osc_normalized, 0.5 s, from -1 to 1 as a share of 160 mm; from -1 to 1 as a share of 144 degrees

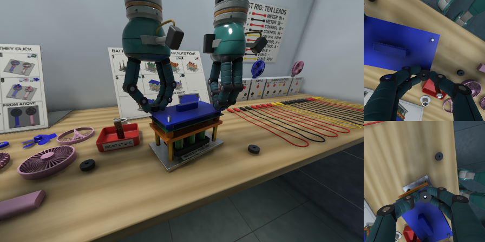R 469 -128 122, 0 -1 -100, -100 -6 0, 14, tips 0 -17 145, 12 13 145, -12 16 146. L 463 26 122, 0 1 -100, -62 78 0, 14, tips 0 17 145, 12 -15 146, -12 -14 146. Head -6 25. Camera 195 -10 202, 90 -9 -42, -10 -99 0

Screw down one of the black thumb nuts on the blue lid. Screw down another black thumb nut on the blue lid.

[0.000, 0.000, 0.000, 0.000, 0.000, 0.000, 0.58, 0.000, -0.142, 0.043, 0.000, 0.097, 0.017, 0.000, 0.120, 0.027, 0.000, 0.000, 0.000, 0.000, 0.000, 0.000, 0.59, 0.000, 0.153, 0.049, 0.000, -0.117, 0.026, 0.000, -0.123, 0.032, 0.000, 0.000]
